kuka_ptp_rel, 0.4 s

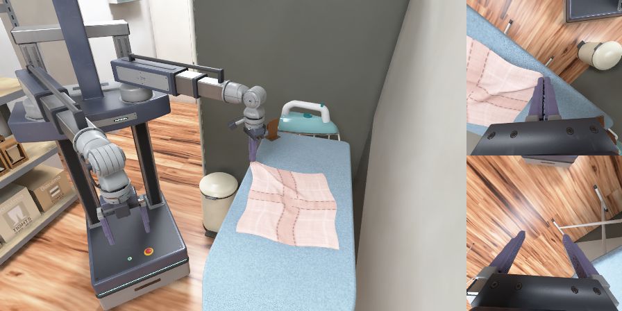R joints -15 111 147 0 -90 15, 684 5 927, 0 0 -100, 0 100 0, 80. L joints 33 72 89 0 -90 56, 521 477 927, 0 0 -100, -100 2 0, 1. Torso joints 676. Camera 1254 26 1509, -74 38 -56, 45 89 0

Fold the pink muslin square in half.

L: PTP_REL {A1 -0.28, A2 2.1, A3 2.1, A4 0.00, A5 0.00, A6 0.30}
L: GRIP(0.3)
